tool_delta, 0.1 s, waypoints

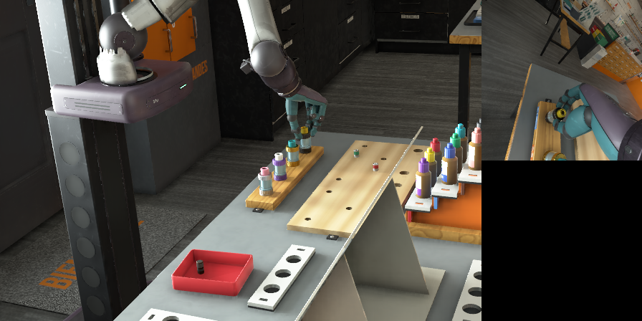R 96 667 1760, 0 100 0, 74 0 67, 21, tips 15 29 124, 23 65 125, 6 64 124, -10 42 56, -22 41 51. Base. Camera 733, -3 38 92, 100 8 0

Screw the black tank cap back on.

R501501499500500573486t502519494i499491498m500494498r500500500l501499501 B500500500
